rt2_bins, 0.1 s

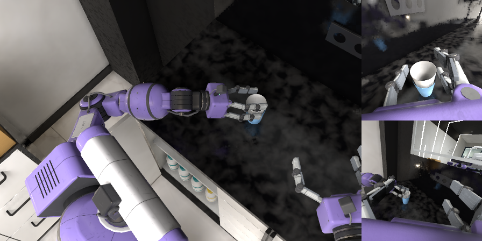R 530 -274 1248, 68 73 -7, 73 -68 -2, 128. L 670 14 996, 72 -63 -30, -63 -77 11, 74. Camera 134 -310 2070, 27 38 -88, 67 -73 -11

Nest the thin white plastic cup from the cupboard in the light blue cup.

0 128 128 128 128 128 128 0 128 128 128 128 128 128 102
